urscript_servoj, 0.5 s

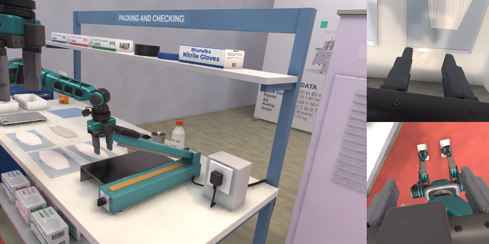R joints 116 8 -73 87 -63 110 -92, 346 26 378, 0 0 -100, 0 -100 0, 94. L joints 83 89 -95 96 84 -75 -36, 377 526 62, 6 7 -100, 71 70 9, 44. Torso joints 230. Camera 622 -464 482, 6 96 -27, 99 -3 10
servoj([2.0304, 0.1333, -1.2727, 1.5210, -1.1045, 1.9173, -1.6011]) # right
rq_move(0) # right
servoj([1.4481, 1.5481, -1.6643, 1.6772, 1.4641, -1.3047, -0.6365]) # left
rq_move(136) # left
set_torso([0.230])

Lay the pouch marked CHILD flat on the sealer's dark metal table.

servoj([1.4327, 1.5345, -1.6691, 1.6397, 1.5061, -1.3056, -0.5907]) # left
